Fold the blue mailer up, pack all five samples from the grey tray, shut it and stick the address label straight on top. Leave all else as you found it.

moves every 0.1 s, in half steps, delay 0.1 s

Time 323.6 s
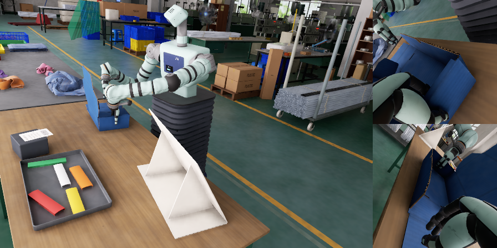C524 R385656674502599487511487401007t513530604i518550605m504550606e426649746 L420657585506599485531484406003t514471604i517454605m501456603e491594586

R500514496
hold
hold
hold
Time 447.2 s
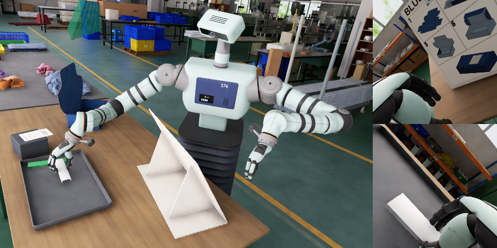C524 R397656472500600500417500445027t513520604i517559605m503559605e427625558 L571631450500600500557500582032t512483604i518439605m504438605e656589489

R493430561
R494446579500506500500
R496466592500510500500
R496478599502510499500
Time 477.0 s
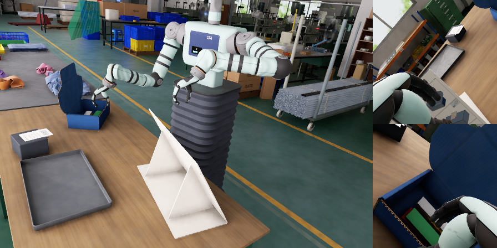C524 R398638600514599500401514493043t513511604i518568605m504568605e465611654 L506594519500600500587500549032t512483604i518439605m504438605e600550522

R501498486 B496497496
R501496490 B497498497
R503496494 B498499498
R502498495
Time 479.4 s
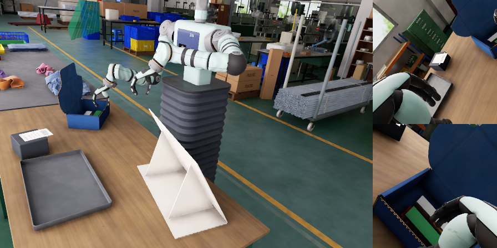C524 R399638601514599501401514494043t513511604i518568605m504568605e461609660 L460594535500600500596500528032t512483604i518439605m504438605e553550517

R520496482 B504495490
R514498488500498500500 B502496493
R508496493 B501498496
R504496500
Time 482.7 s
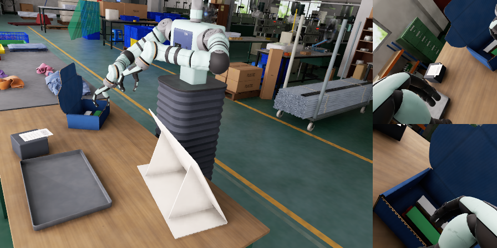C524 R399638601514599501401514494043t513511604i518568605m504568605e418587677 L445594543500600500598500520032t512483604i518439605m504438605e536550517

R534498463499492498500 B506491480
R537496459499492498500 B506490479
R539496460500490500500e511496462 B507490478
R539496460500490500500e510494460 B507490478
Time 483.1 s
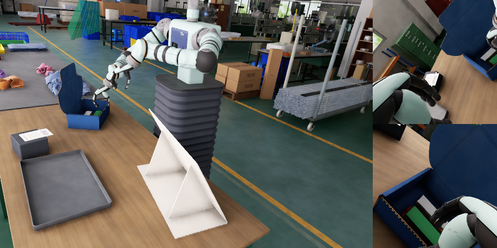C524 R399638601514599501401514494043t513511604i518568605m504568605e418588677 L435594549500600500599500514032t512483604i518439605m504438605e524550518

R538498458498492501500 B507490478
R538498458498492501500 B507490477
R538496458500490500500 B507489477
R539496460500490500500 B507489478
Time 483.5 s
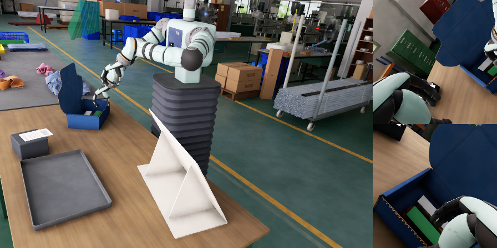C524 R399639601514599500401514494043t513511604i518568605m504568605e418587677 L423594557500600500600500507032t512483604i518439605m504438605e510550520

R538496462498492501500 B507491479
R534496463498492501500 B506491480
R532496464500492500500 B506491481
R532496468499494498500 B506492483
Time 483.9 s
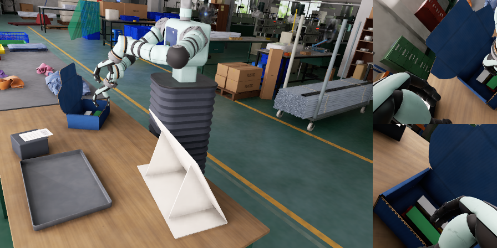C524 R399638601513599501401513494043t513511604i518568605m504568605e419587677 L412594566500600500600500500032t512483604i518439605m504438605e496550523

R528496473499494498500e508490473 B505493485
R523496476500494500500 B504494486
R521496479498496501500 B503495488
R517496486498496501500 B503496491
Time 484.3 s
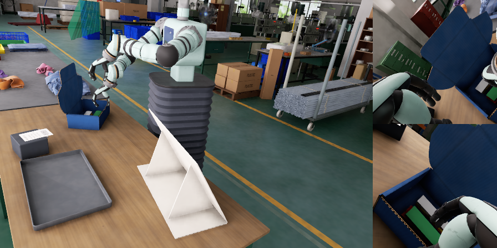C524 R399638601514599501401514494043t513511604i518568605m504568605e420585677 L405594572500600500600500495032t512483604i518439605m504438605e487550525

R513496490 B502497494
R506498494 B501498496
R503498498
hold
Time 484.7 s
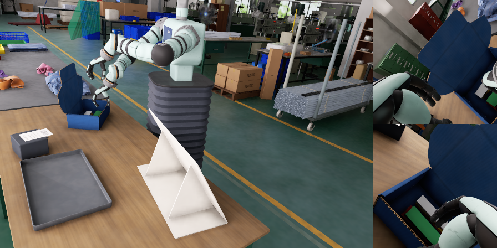C524 R399638601514599500401514494043t513511604i518568605m504568605e420585677 L402594575500600500600500493032t512483604i518439605m504438605e483550526

R504496503
hold
hold
R502512503t500503500i500498500m500498500
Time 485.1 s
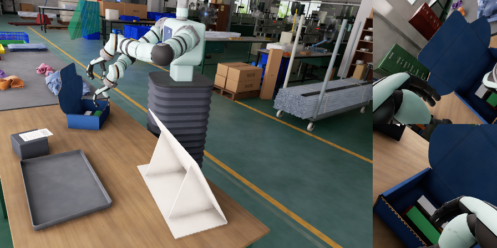C524 R399638601514599500401514494043t513511604i518568605m504568605e420585677 L402594575500600500600500493032t512483604i518439605m504438605e483550526

R502528503t500506500i500495500m500495500
R503534501
R503534501500498500500t500505500i500495500m500495500
R503534501t500499500i499500500m499500500e501496490
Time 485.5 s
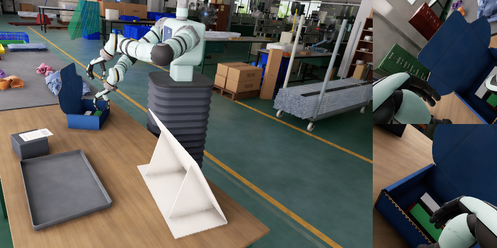C524 R400644601514599500401514494036t513516604i518564605m504564605e422586677 L402594575500600500600500493032t512483604i518439605m504438605e483550526

R504530500t500504500i499497500m500499500e498488488
R503516501t500501500i500498500m500498500e498492492
Rt500503500m500498500e499496498
R500498504t500509498i500494499m500496499
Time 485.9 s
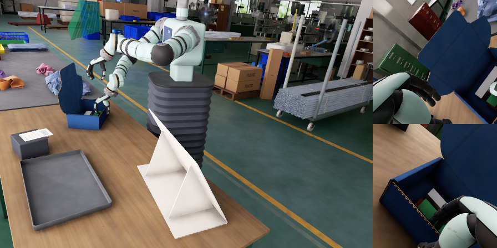C524 R400651601514599501401514493030t513518604i517561605m504562605e422585675 L402594575500600500600500493032t512483604i518439605m504438605e482550526

Rt500501500i500499500m500499500
Rt500506499i500496500m500498500
Rt500496501i500502501m500500501
R502496503
hold
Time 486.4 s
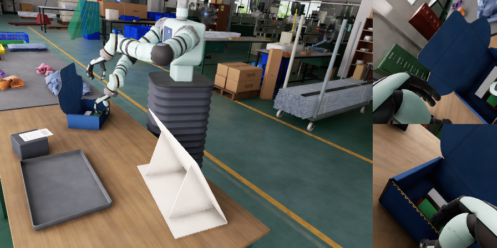C524 R400651601514599500401514494022t513523604i518557605m504559605e422585675 L402594575500600500600500493032t512483604i518439605m504438605e482550526

Ri500501500
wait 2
Rt500506500i500494500m500494500
hold
Ri500494500m500494500
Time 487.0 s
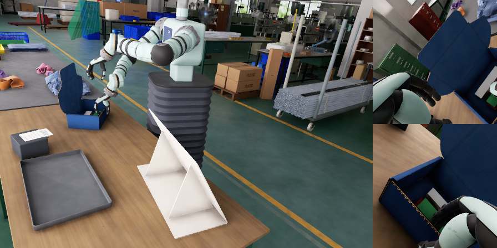C524 R400651601514599500401514494026t513520605i518559606m504559606e422585675 L402594575500600500600500493032t512483604i518439605m504438605e482550526

Rt500505500i500494500m500494500
Rt500504500i500494500m500494500
Rt500505500i500494500m500494500
Rt500505500i500493500m500494500
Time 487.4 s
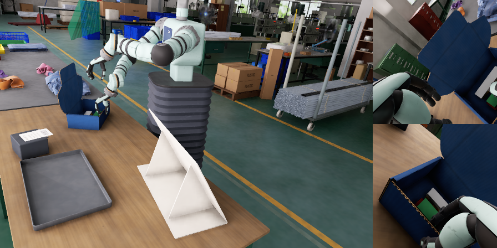C524 R400651601514599500401514494011t513527605i518551606m504551606e422585675 L402594575500600500600500493032t512483604i518439605m504438605e482550526

Rt500505500i500493500m500494500
Rt500505500m500494499
Rt500505500i500497499
R502496503t501515494i499489495m500495497
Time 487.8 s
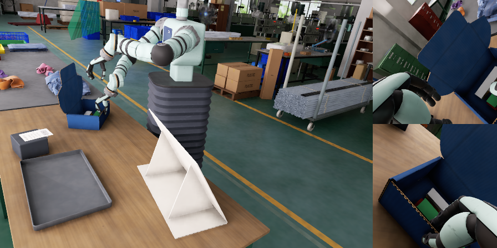C524 R400651601514599500401514494001t513531605i518545606m504545606e422585675 L402594575500600500600500493032t512483604i518439605m504438605e482550526

Rt504529484i498481490m500491494
Rt506539473i497474484m501487491
Rt506538475i497475485m501488493
Rt506539475i497474484m502488493
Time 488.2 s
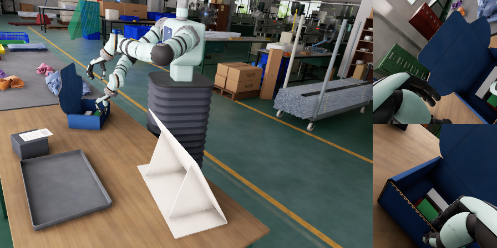C524 R400651601514599500401514494000t513533604i518542605m502542604e422585675 L402594575500600500600500493032t512483604i518439605m504438605e483550526

R505496504500498500500 L504498503500504500500t500506500i500494500m500494500
R511498508500492500500 L506500499501512502500t500509500i500491500m500491500
R520498512500488500500 L510502497502520503500
R528496517499486498500 L511504496503526505500
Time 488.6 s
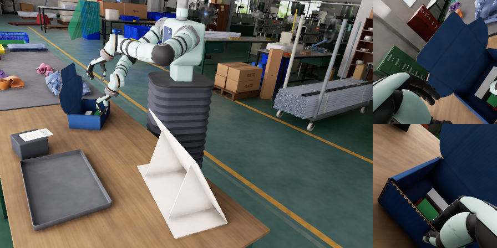C524 R401651602514599501401514491000t513533604i518542605m504542604e421586676 L402594575499600500599501489041t512487604i518434605m504434605e484550526

R533496518499482498500 L512506493501530506500
R534498520500482500500 L513508495503532505500
R531498519500482500500 L515506494503532505500
R531496519502482499500 L514506492503530505500
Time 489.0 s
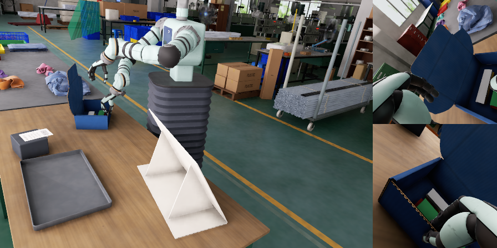C524 R408651605513599502403513479000t514533604i518542605m504542604e420588683 L405596573496600503594505467050t512492604i518430605m504429605e490550524

R531496519501482497500e491500521 L514506492503530505500
R531496519499482498500e490498519 L515506494503532505500
R531498519500482500500 L513506495503532505500
R533498518502482499500 L512506493501530506500
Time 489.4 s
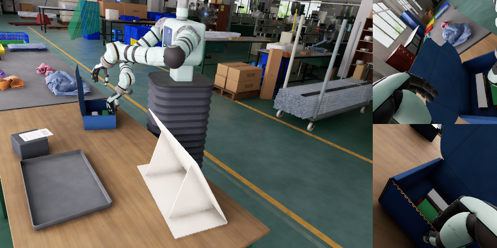C524 R414650609513599504407513465000t514533604i518542605m504542604e418589688 L408598571492600507583510445050t512492604i518430605m504429605e494550523

R528498517502486499500 L512504493501526506500
R521498513499490498500 L509502495502520503500
R514498508499492498500m500489494 L506502499501512502500
R507498505
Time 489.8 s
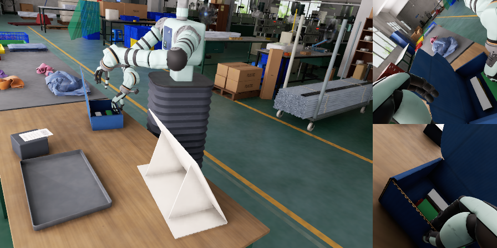C524 R420651612512599505412513455000t514533604i518542605m504542604e417590692 L410600569490599510571514431050t512492604i518430605m504429605e497553524

L501498502500502500500
hold
hold
Rt502522490i498486493m501494497 L502496503
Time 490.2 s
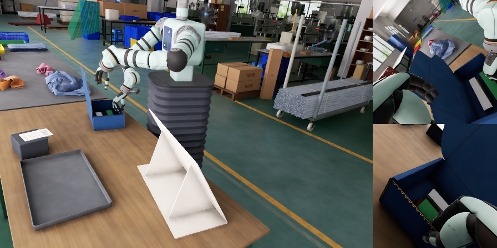C524 R421651612513599505412514454000t514533604i518542605m503542605e417590692 L410600569490599511569514429050t512492604i518430605m504429605e497553524

Rt501500500i500499500m500499500
Rt500499500i500501500m500501500
Rt500499500i499502500m500502500
Rt500499499i500502499m500502499
Rt500499499i500506501m500503500
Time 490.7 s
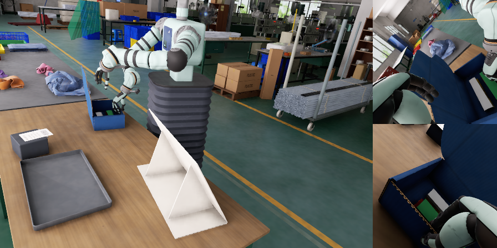C524 R421651612513599506412514454001t514529605i518543606m504543605e417590692 L410600569490599510569514429050t512492604i518430605m504429605e497553524

Rt499494499i500513499m500509500
Rt499487500i501521498m500514501
Rt499483500i500521499m500518501
Rt500482500i500519499m500519500
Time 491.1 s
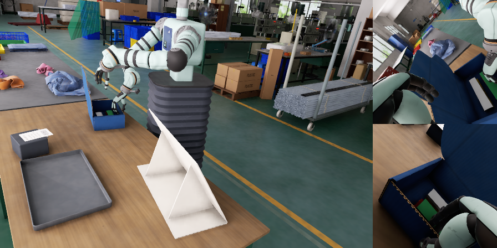C524 R421651612513599506412514454021t513521604i518556605m504554605e417590692 L410600569490599510569514429050t512492604i518430605m504429605e497553524

Rt500489500m500514500
Ri500505500
hold
hold
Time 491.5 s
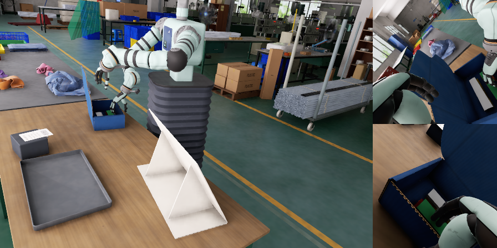C524 R421651612513599506412514454050t513508605i518571605m504570605e417590692 L410600569490599510569514429050t512492604i518430605m504429605e497553524

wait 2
R501496502
R501494502
R500482504500498500500 L501498502498502501500
R497462511499496503500 L501498502498506501500
R491446521497488504500e471476526 L499500503498510501500
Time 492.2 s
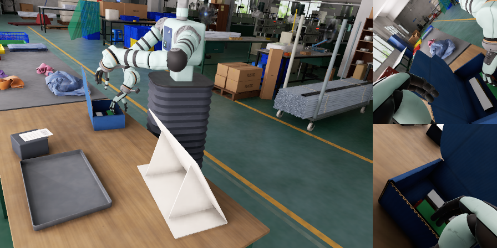C524 R421649613513599506413514453050t513508605i518570605m504571605e417590693 L410600569490599510568514428050t512492604i518430605m504429605e496553524

R483438535495476507500e459462546 L497500504499514503500
R478442542493468508500e457458558 L496500505497516504500
R476454539494464506500e462456558 L496502505497516504500
R473464534495464503500e467454555 L497502504497516502500
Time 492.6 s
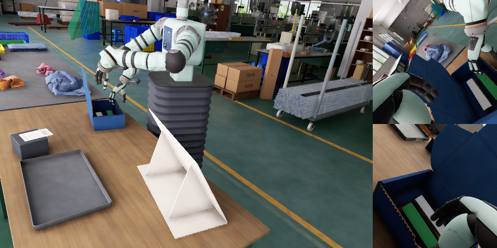C524 R417637619507600504421508439050t513508605i518570605m504571605e409583702 L409601569489599510560515422050t512492604i518430605m504429605e495555524

R469468531495464503500e471452555 L497500502497516502500
R468472529492464502500e476452555 L497502502499516503500
R468472529492464502500e479450553 L497502504499516503500
R467470530494464501500e482448549 L497502504497516504500
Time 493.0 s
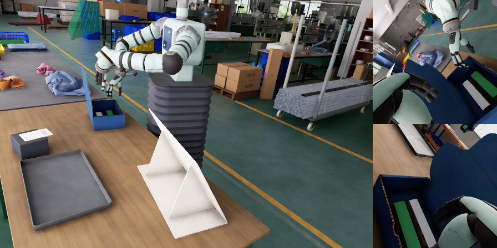C524 R410630625503600500441502420050t513508605i518570605m504571605e402572715 L408602569489599510550515414050t512492604i518430605m504429605e492557525

R466470529494464501500 L497500504497516504500
R466470529494464501500 L497500504497516502500
R467468530494464501500 L496500505497516502500
R469470531494464501500 L497502502497514504500
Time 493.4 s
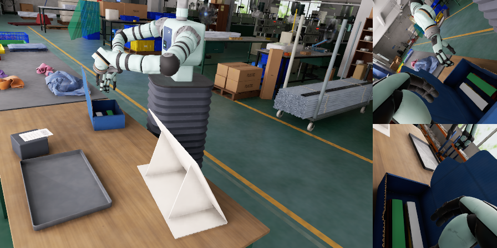C524 R402624631502600496465497406050t513508605i518570605m504571605e399561725 L407603569488599510538514409050t512492604i518430605m504429605e489559526

R470470528494464501500 L498502501497514504500
R470472528494464501500 L497502502497516502500
R467472530494464501500 L497502502497516502500
R463470528494466501500 L497502502499516503500
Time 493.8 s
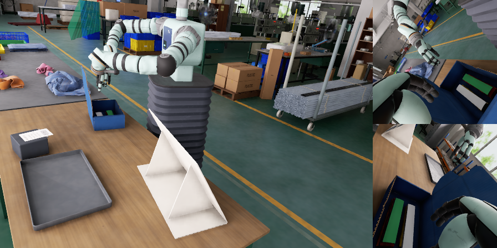C524 R395618637502600492493492401050t513508605i518570605m504571605e397544729 L406604569487599510527513404050t512492604i518430605m504429605e485561528

R465470527494466501500 L497502502499516503500
R470474524495464503500 L497502504497516504500
R470478517495462503500 L497502504497516504500
R472482507496462505500 L497500502497516502500
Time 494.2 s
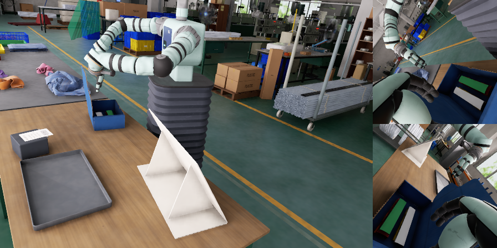C524 R387612643503599488519488403050t513508605i518570605m504571605e399545735 L404605569486598510514512402050t512492604i518430605m504429605e482562529

R471486498496464509500 L497500502497516502500
R470488496498466508500 L496502500497516504500
R472488495498464508500 L496502500497516504500
R472488495499464510500 L494502501497516502500
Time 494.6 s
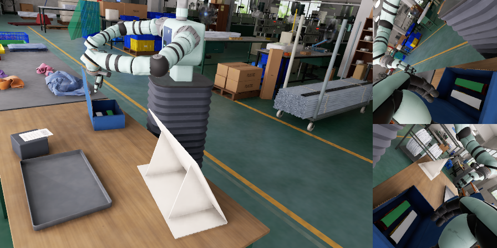C524 R380609643502599485546486413050t513508605i518570605m504571605e398550731 L403606569485598510501511401050t512492604i518430605m504429605e478563531

R472488495499466510500 L489502501497516502500
R472488495497466511500 L485502502497516502500
R470490492499466510500e497520442 L482502501496514500500
R469494485500466509500e499528425 L482504501496514500500
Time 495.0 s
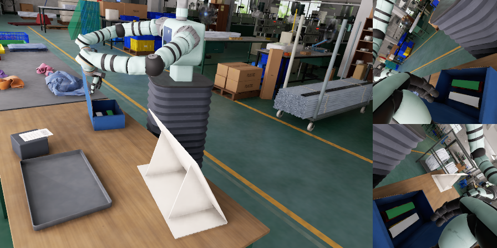C524 R373607642499599483570489429050t513508605i518570605m504571605e396552721 L400607569485598510489509401050t512492604i518430605m504429605e473563534

R471502477502464508500e502522405 L480502502497516502500
R476504474504470507500e506512400 L484500500497514502500
R481504479504478507500e509502417 L488500500496510500500
R491500489503486505500e507496443 L494498501498506501500
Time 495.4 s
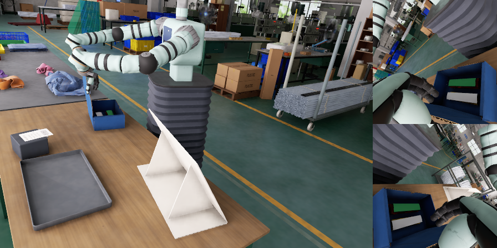C524 R366608637499599483586492450050t513508605i518570605m504571605e397557703 L395609569486599510477506403050t512492604i518430605m504429605e466562538

R501500497
L502494503498500501500
hold
R502496503
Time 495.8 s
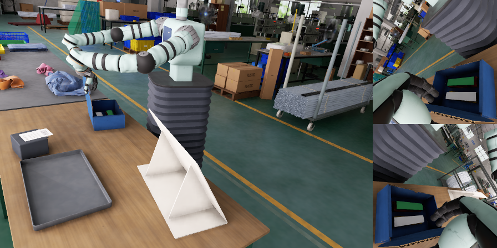C524 R364608635498599484589495455050t513508605i518570605m504571605e398557696 L394609569486599509475505403050t512492604i518430605m504429605e464562539

L503496501
R503498501 L503498501
R502506499500506500500 L501506502502494499500
R501516497497514499500 L501514502503486501500
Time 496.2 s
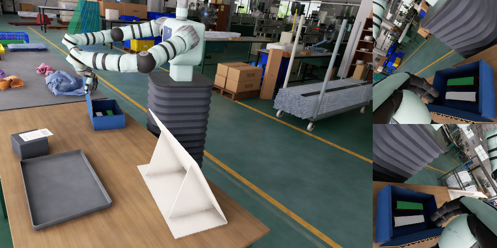C524 R364608635498599484589495455050t513508605i518570605m504571605e398557696 L394609569486599509475505403050t512492604i518430605m504429605e464562539

R502526495495518498500e507530505 L501522502504478503500
R502528495495522498500e508532507 L504528503504474503500
R505524497496524497500 L506524503504474503500
R507514501495524498500 L507514505504476503500
